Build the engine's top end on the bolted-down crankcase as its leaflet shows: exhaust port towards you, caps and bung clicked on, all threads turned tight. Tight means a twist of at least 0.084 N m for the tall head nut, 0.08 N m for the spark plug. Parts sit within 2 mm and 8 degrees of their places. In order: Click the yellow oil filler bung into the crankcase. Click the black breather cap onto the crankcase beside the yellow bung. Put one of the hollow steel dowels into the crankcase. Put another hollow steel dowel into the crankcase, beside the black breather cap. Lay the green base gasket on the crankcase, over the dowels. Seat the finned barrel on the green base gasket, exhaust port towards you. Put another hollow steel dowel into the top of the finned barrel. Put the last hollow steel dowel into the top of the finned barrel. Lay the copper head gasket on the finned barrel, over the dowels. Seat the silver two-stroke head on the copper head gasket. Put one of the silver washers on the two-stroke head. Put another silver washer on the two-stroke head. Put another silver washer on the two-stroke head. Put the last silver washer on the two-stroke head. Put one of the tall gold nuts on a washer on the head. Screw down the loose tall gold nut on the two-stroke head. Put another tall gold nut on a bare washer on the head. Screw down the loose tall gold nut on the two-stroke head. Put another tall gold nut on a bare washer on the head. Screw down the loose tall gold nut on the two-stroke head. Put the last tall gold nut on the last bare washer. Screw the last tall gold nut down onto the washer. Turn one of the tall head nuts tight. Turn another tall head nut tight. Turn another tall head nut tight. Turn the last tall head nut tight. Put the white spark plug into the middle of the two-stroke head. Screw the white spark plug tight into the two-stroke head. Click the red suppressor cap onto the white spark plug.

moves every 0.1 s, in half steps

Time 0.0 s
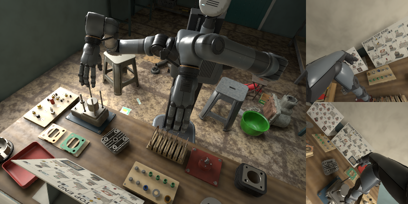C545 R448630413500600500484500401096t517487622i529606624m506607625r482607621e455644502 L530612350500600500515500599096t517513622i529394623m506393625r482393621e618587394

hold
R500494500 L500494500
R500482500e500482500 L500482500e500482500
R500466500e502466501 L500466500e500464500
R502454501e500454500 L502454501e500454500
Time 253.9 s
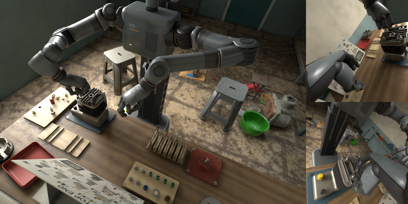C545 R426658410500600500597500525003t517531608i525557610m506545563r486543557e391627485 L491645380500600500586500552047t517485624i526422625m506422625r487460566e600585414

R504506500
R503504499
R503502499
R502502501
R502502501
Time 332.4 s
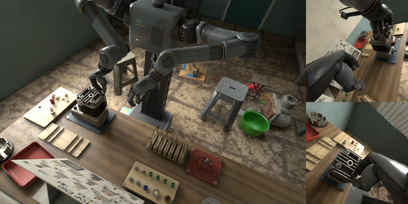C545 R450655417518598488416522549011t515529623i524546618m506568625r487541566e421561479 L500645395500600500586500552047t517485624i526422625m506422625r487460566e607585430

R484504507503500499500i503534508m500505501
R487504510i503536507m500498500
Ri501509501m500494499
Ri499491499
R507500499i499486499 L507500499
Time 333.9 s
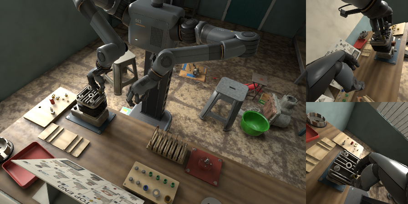C545 R448653418519598489416522549022t517528624i525566625m506566624r487540567e421560480 L499645395500600500586500552047t517485624i526422625m506422625r487460566e607585430

R502482501
R500492500
hold
hold
R497490503500496500500
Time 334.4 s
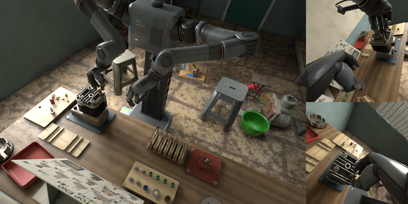C545 R448651418519598489416522549022t517528624i525566625m506566624r487540567e421559481 L499645395500600500586500552047t517485624i526422625m506422625r487460566e607585430

R491482505500486500500
R477488510501466503500e485486526
R461500517500446504500e472488538
R452506522500434504500e458494550
R450508523500428504500e452500561
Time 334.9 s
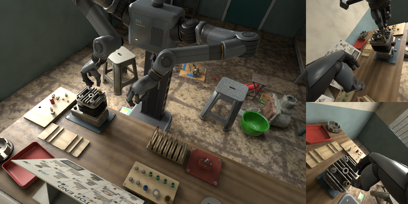C545 R441649422519598496403519515022t517528624i525566625m506566624r487540567e414556489 L499645395500600500586500552047t517485624i526422625m506422625r487460566e607585430

R449508525500424504500e448504570
R452508524499426504500e448508576
R452508524499426504500e450516583
R452508524496424505500e448528593
R452506524497424503500e444546603
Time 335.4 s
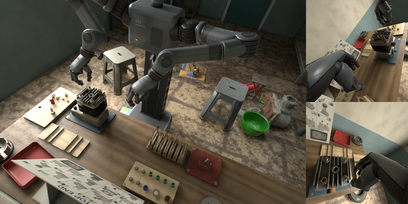C545 R427651429513599507417514446022t517528624i525566625m506566624r487540567e400560511 L499645395500600500586500552047t517485624i526422625m506422625r487460566e607585430

R453508526497426503500e452560606
R451508526495426502500e466556607
R449508525495426502500
R451508526495424502500
R451508526496426500500
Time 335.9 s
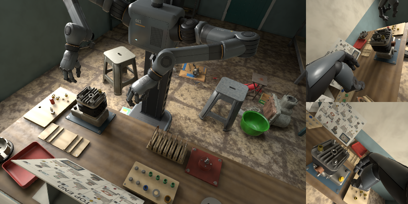C545 R413654436504600508472509404022t517528624i525566625m506566624r487540567e393573538 L498645396500600500586500552047t517485624i526422625m506422625r487460566e607585430

R452508524496430500500
R455510521496434500500
R458512520496438499500
R460516520496440499500e498506499
R462522519496440499500e494506487
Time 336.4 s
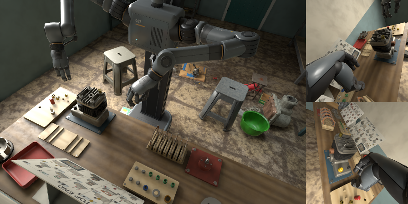C545 R401656442500600504526504404022t517528624i525566625m506566624r487540567e393576545 L499645396500600500586500552047t517485624i526422625m506422625r487460566e607585430

R464530520496440499500
R462546519497438497500 L500500500
R460570520497436497500
R461590517497438497500
R466600515497444497500
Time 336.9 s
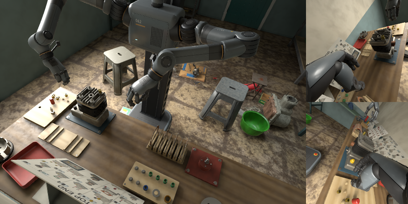C545 R390670448500600501575501433022t517528624i525566625m506566624r487540567e390580532 L499645396500600500586500552047t517485624i526422625m506422625r487460566e607585430

R476590512497458497500
R484572509498474499500
R491554505498486499500
R499540504
R500524500e498520499
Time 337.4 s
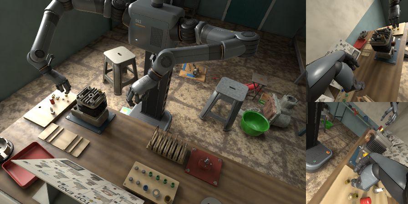C545 R385692450502600499590498457022t517528624i525566625m506566624r487540567e388591521 L499645396500600500586500552047t517485624i526422625m506422625r487460566e607585430

hold
hold
hold
hold
hold
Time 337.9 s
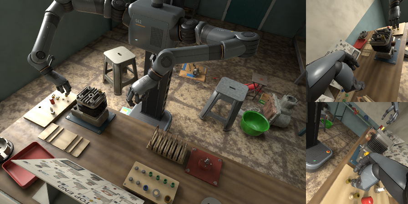C545 R385693450502600499590498457022t517528624i525566625m506566624r487540567e388592521 L499645396500600500586500552047t517485624i526422625m506422625r487460566e607585430

R498510506501500503500
R494520510500500504500
R494526510500500504500
R494528509
R499528504
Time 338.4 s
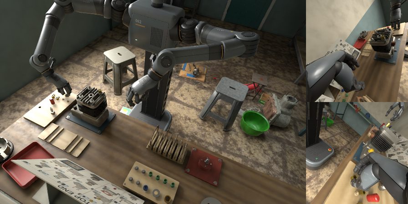C545 R384699452499600500590501457022t517528624i525566625m506566624r487540567e388594521 L499645396500600500586500552047t517485624i526422625m506422625r487460566e607585430

R500524500
R500512500
hold
hold
hold
hold
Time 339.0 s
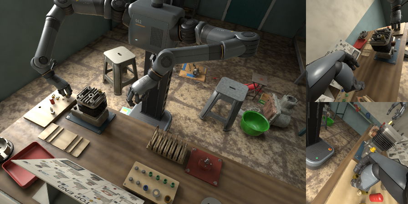C545 R384701452499600500590501457022t517528624i525566625m506566624r487540567e388596520 L499645396500600500586500552047t517485624i526422625m506422625r487460566e607585430

Rt500505500i499494500m500495500
R498500499
R498498499t500505500i499494500m500495500
Rt500505500i499494500m500495500
Rt500504500i499494500m500495500
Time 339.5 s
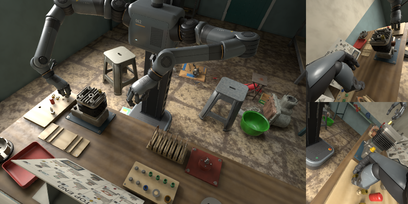C545 R383701452499600500590501457009t517533624i525559625m506559625r487540567e388596520 L499645396500600500586500552047t517485624i526422625m506422625r487460566e607585430

Rt500499500i500498499m500495500
Rt500499500m500495500
Rt500505499i500496499m500499500
Rt501511497i499494499m500499499r500500498
Rt501512497r500500497
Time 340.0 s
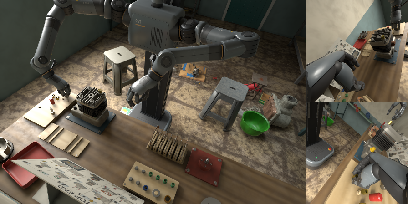C545 R383701452499600500590501457007t516534624i524557625m506557625r487540566e388596520 L499645396500600500586500552047t517485624i526422625m506422625r487460566e607585430

Rt501511497i499493498m500497498
Rt502511497m500496498r500500497
Rr500500497
Rr500500497
Rt502511497r500500497
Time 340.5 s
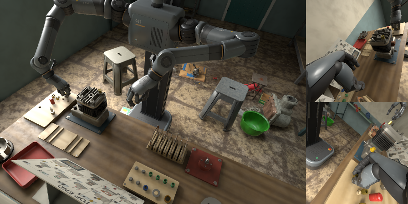C545 R383701452499600500590501457006t516534624i524556625m506557625r487540561e388596520 L499645396500600500586500552047t517485624i526422625m506422625r487460566e607585430

Rr500500497
Rt502512497m500495498
Ri499492497r500501498
Rt502512496r500501498
hold
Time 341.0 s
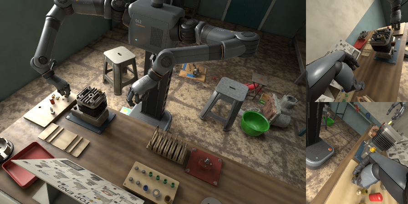C545 R383701452499600500590501457005t516534624i524556625m506557625r487541558e388596520 L499645396500600500586500552047t517485624i526422625m506422625r487460566e607585430

Rt502513496r500501499
R500492500m500495497
R500478500r500502499
R503464499499496502500t502514496
R509456495499490502500i499492497
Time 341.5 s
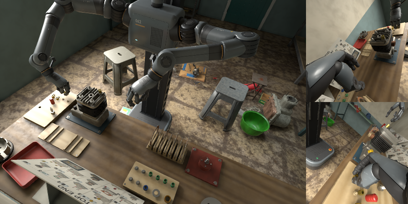C545 R384697452498600499591501458005t516534624i524556625m506557624r486543556e388594522 L499645395500600500586500552047t517485624i526422625m506422625r487460566e607585430

R520450482500476500500
R532448468503456499500
R544444455502440501500
R554440446502428501500e516490427
R558436441502422501500e523490415
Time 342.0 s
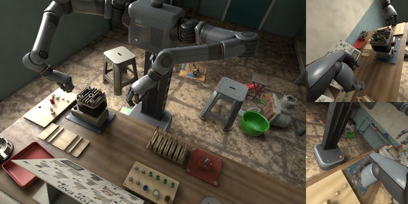C545 R395680441498600499600502509005t516535624i524556625m506557624r486543556e390591512 L498645395500600500586500552047t517485624i526422625m506422625r487460566e607585430

R560434442502420501500e529492410
R560434442502420501500e537490412
R558434441502420501500e546488413
R558434441502420501500e552488419
R560434442502422501500e557488422
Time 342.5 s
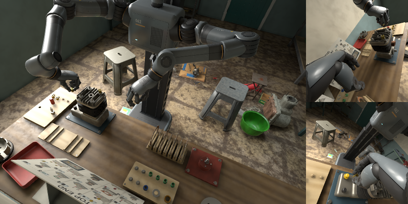C545 R411662424499600499565501576005t516535624i524556625m506557624r486543556e400588488 L499645395500600500586500552047t517485624i526422625m506422625r487460566e607585430

R559438444502424501500e562488426
R556440447501428503500e563486435
R548450455501438503500e557486448
R535464467502454501500
R522484478500470500500
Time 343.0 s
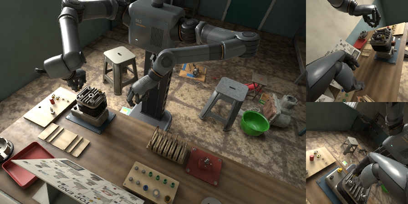C545 R423649413499600500517500599005t516535624i524556625m506557624r486543556e415585472 L499645395500600500586500552047t517485624i526422625m506422625r487460566e607585430

R508506490500486500500
R501514498500496500500
Rt503514495
hold
hold
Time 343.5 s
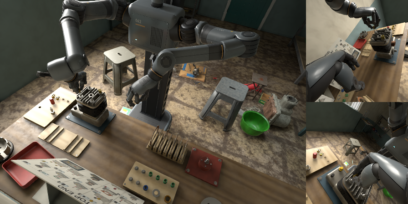C545 R424650411499600500510501599005t517535624i524556625m506557624r486543556e417586471 L499645395500600500586500552047t517485624i526422625m506422625r487460566e607585430

hold
R503506499
R506512496
R506514496
R503514497
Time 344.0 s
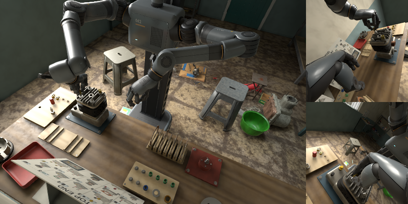C545 R425653411499600500510500599005t517535623i524556625m506557624r486543556e418587470 L499645395500600500586500552047t517485624i526422625m506422625r487460566e607585430

R503516499
R500514500
R499512502
hold
hold
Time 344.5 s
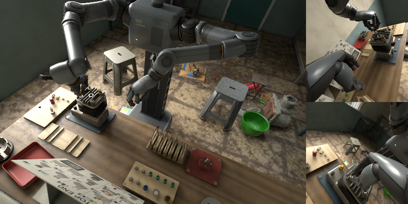C545 R426654410499600499510501599005t517534623i524555625m506556623r486543556e418588470 L499645396500600500586500552047t517485624i526422625m506422625r487460566e607585430

R497506501
R497500501
R498498499
hold
R501500498
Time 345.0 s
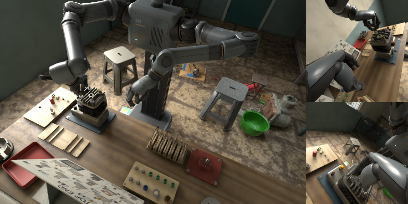C545 R425654410499600500510500599004t518535623i524555625m506557624r486543556e418588470 L499645395500600500586500552047t517485624i526422625m506422625r487460566e607585430

R503500499
hold
R502500501
R501500503t500513496
hold
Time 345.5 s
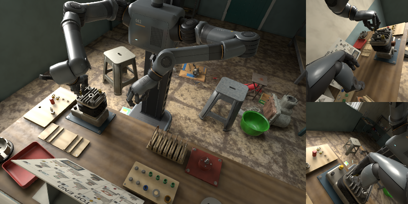C545 R426654410499600500510501599004t518535623i524555625m506557624r486543556e418588470 L499645395500600500586500552047t517485624i526422625m506422625r487460566e607585430

R499500502
hold
R497500501
hold
R498500499
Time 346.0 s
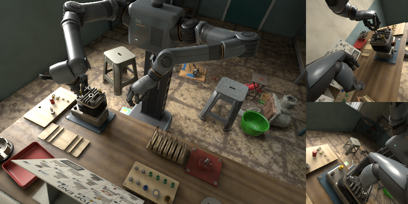C545 R425654411499600500510501599004t517535623i524555625m506557624r486543556e417588470 L499645395500600500586500552047t517485624i526422625m506422625r487460566e607585430

R501500498
hold
hold
hold
hold
R500506500
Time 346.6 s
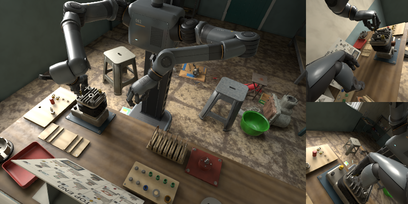C545 R425654410499600500510501599004t517535623i524555625m506557624r486543556e418588470 L499645395500600500586500552047t517485624i526422625m506422625r487460566e607585430

R501512498
hold
hold
hold
R499510502496546499500t501518493i499492497m500492497e488496508
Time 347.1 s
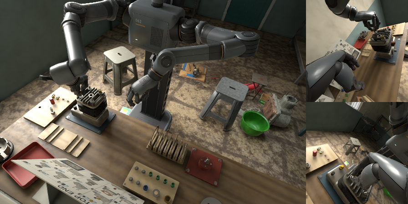C545 R426654410499600499514501599004t517535623i524554624m506557624r486543556e418589469 L499645396500600500586500552047t517485624i526422625m506422625r487460566e607585430

R498510506494592498500t501520493e468494526
R496506505494610498500m500491496e452494539
R497506503496610500500m500490495
R499506502497612501500e443484563
R502500501497612501500m500488495
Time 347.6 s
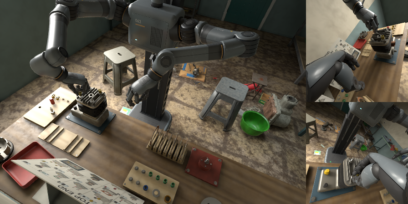C545 R425655411496600498587505549002t516537623i524553624m506559625r486543556e406586481 L498645396500600500586500551047t517485624i526422625m506422625r487460566e607585430

R503498499497612503500e449466579
R503500497497610503500
R503500497497612501500t503517494m500486494e472454575
R501500496499610502500
R502500494501600503500e503440546
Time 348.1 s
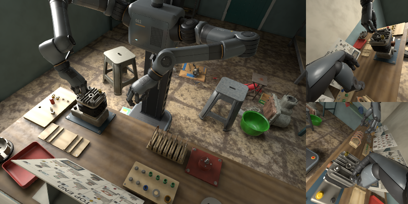C545 R426655411493600504581508442001t517537623i524553624m506558625r486543556e397574501 L499645396500600500586500552047t517485624i526422625m506422625r487460566e607585430

R500500494499590502500
R500500496500576500500e530430512
R500500496500560500500
R500502496500548500500
R499502497502544501500t500517493i500495498m500488493
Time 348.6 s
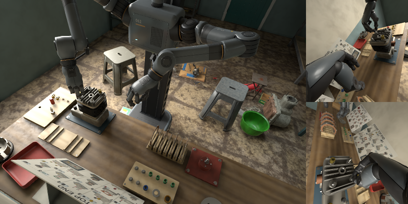C545 R427654410497600508534509406001t518537623i524552624m506558625r486543556e406557503 L499645396500600500586500552047t517485624i526422625m506422625r487460566e607585430

R497500497502544501500
R496500499502544501500e545462484
R497500497502548501500e504496501
R497502497500552500500e479516509
R497500497500552500500e470526510
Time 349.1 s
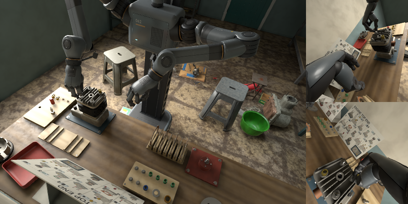C545 R427654410501599511491511401001t518537623i524552624m506558624r486543556e413550500 L499645396500600500586500552047t517485624i526422625m506422625r487460566e607585430

R499500497501558498500e468534505
R500500496501580498500e466546493
R497500497503598497500t499517494i500496499m500487493e475550477
R496500499503606497500
R496500499501610496500
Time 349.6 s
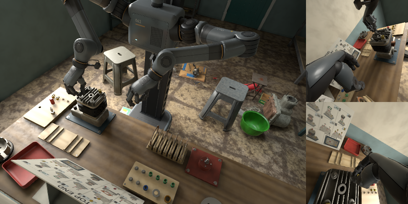C545 R426654410513599507420515442001t517537623i524551624m506558625r486543556e407560496 L498645396500600500586500552047t517485624i526422625m506422625r487460566e607585430

R498500499501610496500e540500443
R497500501502610494500
R499500504502610494500e540508449
R499502504500610494500
R501502503500610496500e536510458
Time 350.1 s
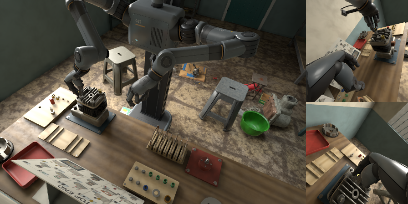C545 R425655410518598490411521540001t516537623i524551624m506558625r486543556e416561483 L499645396500600500586500552047t517485624i526422625m506422625r487460566e607585430

R503500503500598496500e533504466
R504500501499558497500
hold
R503500499501502498500
hold
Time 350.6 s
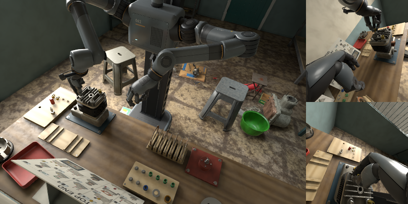C545 R425655410515597484431522569001t516538623i524551624m506559625r486543556e420562479 L499645396500600500586500552047t517485624i526422625m506422625r487460566e607585430

Rt500512496i500498499m500490495
R500502500t500503499i500499500m500497499
R499504502500490500500t500499500i500501500m500501500
R497504501502448501500t500499500i500501500m500501500
R498502499502406501500t500498500i500503500m500502500e480484529
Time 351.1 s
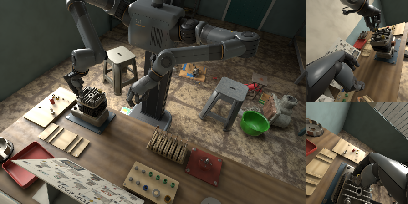C545 R425655410517598487420522556004t516536623i524552624m506561625r486543556e419562480 L499645395500600500586500552047t517485624i526422625m506422625r487460566e607585430

R501500498500388500500t500498500i500503500m500502500
R502498501500384500500t500495500i501510501m500506500r500499502e466486549
R502500501500382500500t500492500i501515501r500498506
R503500499500382500500t500492500i501514500m500503500r500497506e459500555
R503500499500382500500t500497500i501506500r500498507
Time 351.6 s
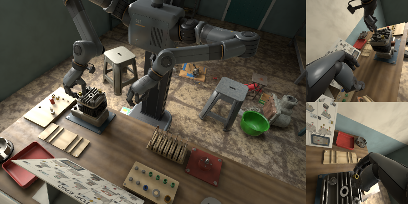C545 R426655410517598511418520446024t517527624i525567624m506566625r487541562e410559492 L499645396500600500586500552047t517485624i526422625m506422625r487460566e607585430

R504500500500382500500i500499500r500499505e460510551
R504500501501388498500t500502500i500498500
R504500501501392498500e476510533
R502500501498400499500r500500501
R502498501498408499500
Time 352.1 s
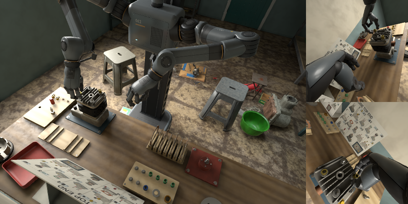C545 R426655411499598520502520402021t517528624i525566624m506566625r487540566e402563502 L499645396500600500586500552047t517485624i526422625m506422625r487460566e607585430

R501500503501412498500
R501500503500412500500
R501500503500412500500
R501498503500406500500
R500500504502398501500
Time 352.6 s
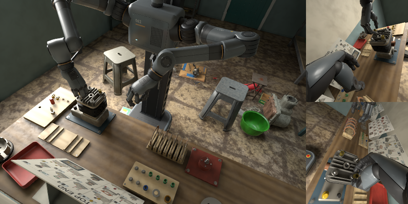C545 R426655411483598512575520437021t517528624i525566624m506566625r487540567e398573501 L499645396500600500586500552047t517485624i526422625m506422625r487460566e607585430

R499500504502394501500e505540461
R499500504502388501500
R499500504502382501500e520534444
R499500504502382501500
R497500503502382501500e530522447
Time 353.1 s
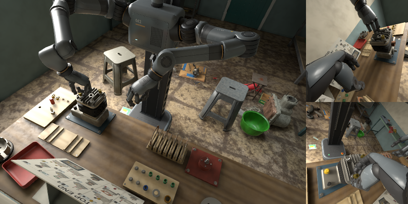C545 R425655411481598490591521536021t517528624i525566624m506566625r487540567e401583489 L499645395500600500586500552047t517485624i526422625m506422625r487460566e607585430

R495502502504382501500
R496500500501382503500e531506461
R496500500501384503500
R494498500500382504500e519498480
R494498498500382504500
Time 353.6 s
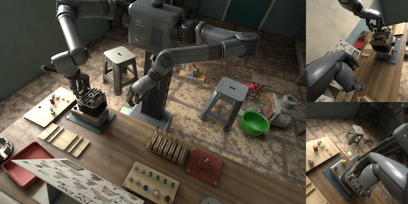C545 R425656411500598478508522597021t517528624i525566624m506566625r487540567e407585480 L499645395500600500586500552047t517485624i526422625m506422625r487460566e607585430

R496498499500404504500
R498500499501452503500e503494499
hold
R498498499499498502500
hold
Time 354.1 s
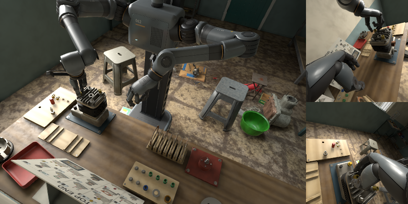C545 R425655411506598479476522595021t517528624i525566624m506566625r487540567e408585480 L499645395500600500586500552047t517485624i526422625m506422625r487460566e607585430

hold
R500500500
Rt500502500i500499500m500497500
R501498498t500505500i500496500m500494500
R501496496500502500500
Rt500505500i500496500m500494499
R502498501500506500500t500504500i500496500
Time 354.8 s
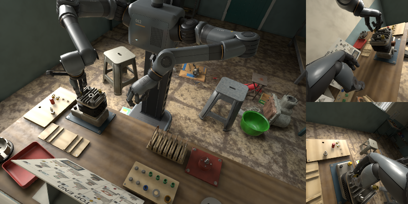C545 R425655411505598479477522595012t517533624i525562624m506561625r487540567e408584479 L499645395500600500586500552047t517485624i526422625m506422625r487460566e607585430

R502500501500544500500t500504500i500496500m500499499
R502500501498588499500t500499500i500495500e497504501
R503500503498610499500i500495500
R504502501500616500500t500504499i500499500m500497500e486498518
R504502500501616498500t501512496i500497498m500494498r500501498
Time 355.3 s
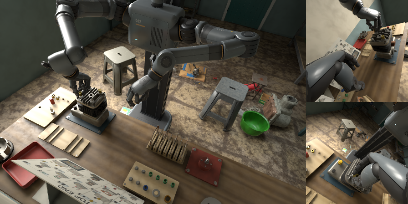C545 R425655411489598481550522584008t517534624i524556625m506561625r487540567e406585481 L499645396500600500586500552047t517485624i526422625m506422625r487460566e607585430

R505500498499616497500t502519494i500494497m500490496r500500497e473492535
R505500498498618499500t502519493i499492496m500490495
R505498498498618499500r500500497e472474549
R503498497498616499500t502518493i499493497r500500497
R502498494500614500500r500500497e480470550
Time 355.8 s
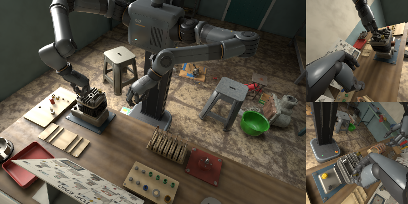C545 R425655411479598500597521492004t517537623i524557624m506560625r487540562e399580493 L498645396500600500586500552047t517485624i526422625m506422625r487460566e607585430

R502498494500612500500r500500497
R500498494498610499500e496454543
R500498494498600499500r500501497
R501498492498594499500e515448517
R499498491498590499500e524444505
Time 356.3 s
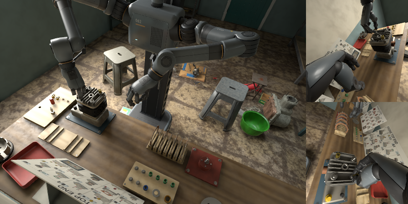C545 R426655411489598517548520414004t517537623i524557624m506559624r487541558e399569502 L499645396500600500586500552047t517485624i526422625m506422625r487460566e607585430

R499498493498590499500r500501499e526450500
R499498493500588500500e513478499
R499498493500592500500e492516499
R497498492500600500500
R496498494498610499500
